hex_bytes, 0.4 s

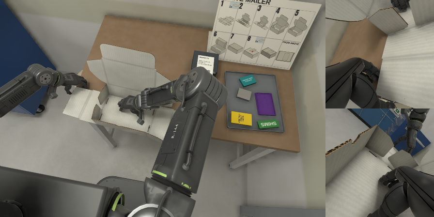R -136 838 364, -2 100 1, -93 -2 37, 80, tips 12 -7 104, 17 86 105, 3 86 105, -11 87 102, -24 85 87. L -392 836 477, -14 99 2, -85 -11 -52, 56, tips 13 -6 104, 17 -76 105, 4 -74 105, -11 -74 102, -23 -75 92. Base. Camera 1652, 1 91 42, 100 -1 0

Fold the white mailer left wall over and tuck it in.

8617F380980080074900A8057EF7FE8008008008008008008008008008008008008B58D17F77F581174A55880080080080A81B802800800800800800800800800800800800800
